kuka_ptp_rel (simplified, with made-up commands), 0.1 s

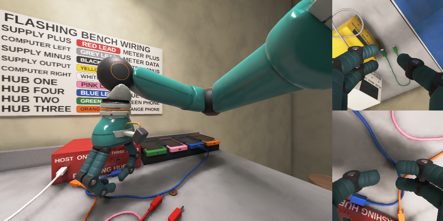R joints 81 60 -51 126 80 -99 -27, 408 -155 29, 3 0 -100, -28 96 -1, 17, tips 0 -18 129, 12 17 131, -12 17 130. L joints 102 129 -58 128 -68 91 144, 336 436 235, 19 9 -98, -45 90 0, 24, tips 0 21 146, 12 -20 147, -12 -20 147. Torso joints 407. Base. Head -45 0. Camera 163 -64 188, 71 -71 0, -71 -71 0

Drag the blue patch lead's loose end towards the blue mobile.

R: PTP_REL {A1 0.25, A2 -0.56, A3 -0.23, A4 -0.52, A5 0.13, A6 0.17, A7 -3.33}
R: GRIP(17.9)
L: GRIP(23.6)
